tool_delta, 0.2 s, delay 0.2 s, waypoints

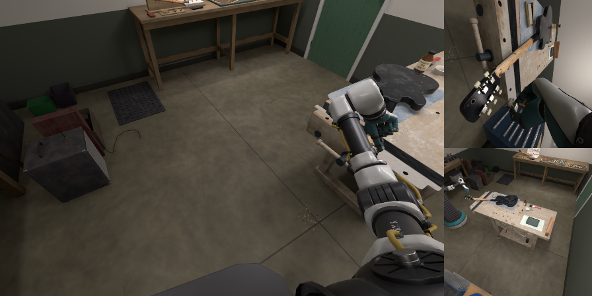R 530 501 462, 37 74 -56, 65 22 73, 8, tips 15 31 124, 15 62 125, 7 45 63, -10 43 56, -22 42 51. Base. Head -18 48. Camera 661, 0 74 67, 100 0 0

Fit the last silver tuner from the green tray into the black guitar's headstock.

R499500501500500499492t501508498i501493498r500500500l501499501 B505523502
